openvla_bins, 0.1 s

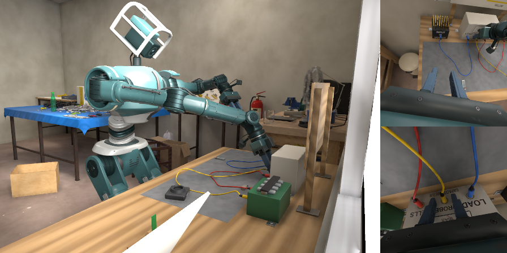R 317 161 1030, 41 90 -13, 54 -12 83, 36. L 248 -68 1359, 42 84 -33, -73 10 -68, 30. Base. Camera 375, 2 -99 -17

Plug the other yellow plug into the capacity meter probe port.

128 128 128 128 128 128 93 128 128 128 128 128 128 69 128 128 128
